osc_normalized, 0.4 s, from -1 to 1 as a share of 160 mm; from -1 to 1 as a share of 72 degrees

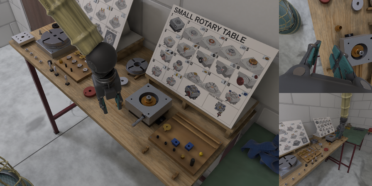R 571 -481 987, 13 8 -99, 86 -51 7, 38. Base. Camera 181 -946 1650, 53 45 -71, 65 -76 0

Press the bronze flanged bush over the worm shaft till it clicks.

[0.031, 0.094, -0.039, 0.054, -0.051, -0.215, 0.32, 0.000, 0.000, 0.000]
